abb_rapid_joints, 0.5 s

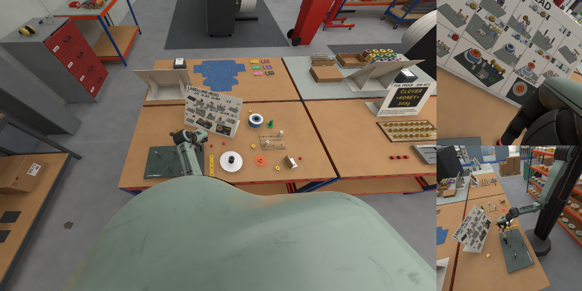R joints 6 9 96 -30 -82 52, 596 -147 123, 0 -1 -100, 50 -87 1, 6, tips 20 38 149, 22 72 151, 8 54 76, -13 52 67. Torso joints 840. Base. Head -26 59. Camera 90 -30 943, 45 -23 -86, -45 -89 0
MoveAbsJ [6.2,9.1,96.2,-29.9,-82.4,51.6], vmax, fine, tool0;
g_MoveTo 6.1;
Set_thumb [20.3,37.7,148.9];
Set_index [22.2,72.1,150.6];
Set_middle [8.2,53.7,76.3];
Set_ring [-13.5,52.2,66.9];
Set_torso [839.5];
Set_base [0.0,0.0,0.0];
Set_head [-26.5,59.5];

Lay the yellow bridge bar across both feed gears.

MoveAbsJ [6.2,9.4,97.7,-29.8,-84.1,50.6], vmax, fine, tool0;
g_MoveTo 12.9;
Set_thumb [19.2,33.6,148.9];
Set_index [21.2,78.9,150.6];
Set_middle [8.2,51.5,84.3];
Set_ring [-13.4,48.1,77.7];
